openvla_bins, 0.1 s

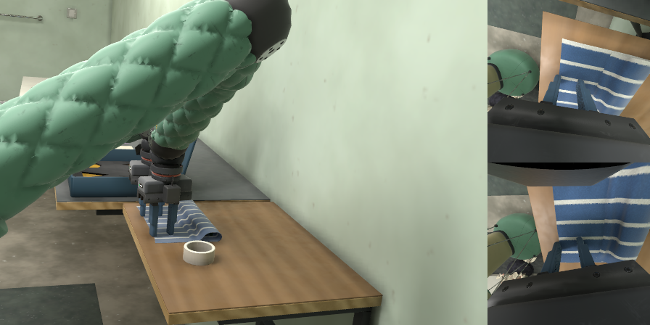R -183 150 1235, -11 96 25, 85 -4 53, 30. L -225 117 1347, -11 96 25, 94 2 34, 30. Camera 476, 11 -96 -24

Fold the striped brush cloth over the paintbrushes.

128 128 128 128 128 128 69 128 128 128 128 128 128 70
